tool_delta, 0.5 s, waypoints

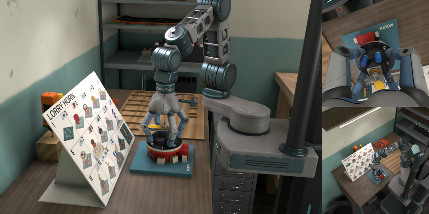R 22 488 995, 0 100 0, -92 0 -38, 77, tips 0 -49 157, 48 0 157, 0 48 157, -49 0 157. Base. Camera 582, 1 36 93, 100 -2 0

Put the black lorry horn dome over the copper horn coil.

R500500501500500500511t500492500i508500500m500508500r493500500 B500500500
